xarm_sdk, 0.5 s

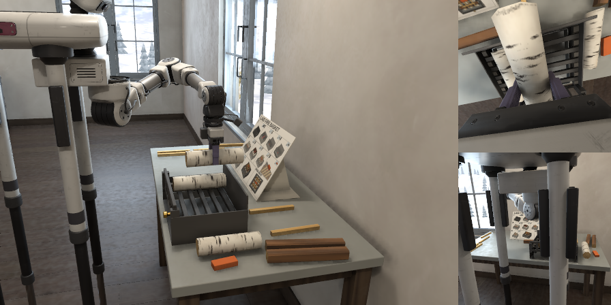R 573 -81 990, 1 0 -100, -1 -100 0, 52. Base. Camera 313 -1269 1424, 24 92 -32, 97 -25 2
arm.set_servo_cartesian([573.3, -80.7, 989.6, 180.0, -0.6, -0.8])
arm.set_gripper_position(400)
base.move(0.0, 0.0, 0.0)

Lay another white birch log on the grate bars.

arm.set_servo_cartesian([537.0, -68.6, 894.7, 180.0, -0.1, -0.3])
arm.set_gripper_position(299)
base.move(-0.1, 0.2, 0.0)
